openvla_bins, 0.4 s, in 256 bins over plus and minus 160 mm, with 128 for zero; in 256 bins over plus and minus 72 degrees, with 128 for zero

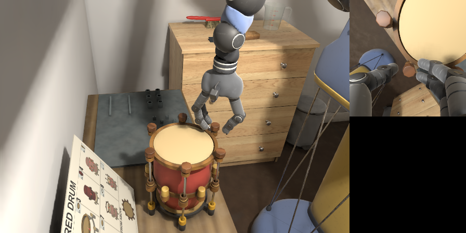R 121 22 842, -3 81 59, -89 -29 35, 38, tips 0 -31 177, 15 30 178, -15 29 178. Base. Camera 782, 3 -81 -58

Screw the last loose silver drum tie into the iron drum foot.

129 127 129 130 73 89 63 128 128 128 128 128 128 128 128 128 128 128 128
